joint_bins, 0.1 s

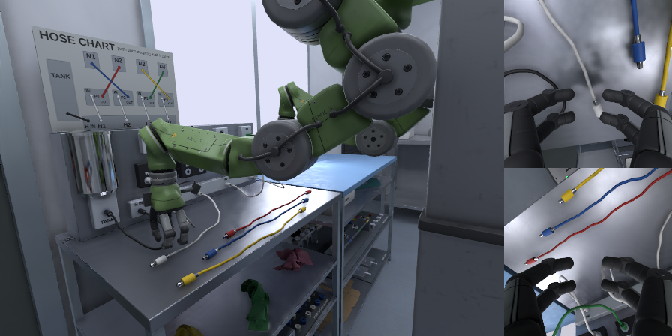R joints -2 -47 79 92 120 147 62, 404 -188 996, 21 0 -98, 48 87 10, 36, tips 18 -26 131, 18 26 131, -18 26 131, -18 -26 131. L joints 10 -38 84 54 42 -124 19, 426 267 884, 1 3 -100, -97 24 0, 36, tips 19 26 131, 18 -26 131, -18 -26 131, -18 26 131. Torso joints 753. Base. Camera -105 571 1163, 63 -75 -18, -77 -64 -5

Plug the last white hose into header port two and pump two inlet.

128 128 128 128 128 128 128 73 128 128 128 128 128 128 128 128 128 128 128 128 128 128 128 128 128 128 128 72 128 128 128 128 128 128 128 128 128 128 128 128 128 128 128 128
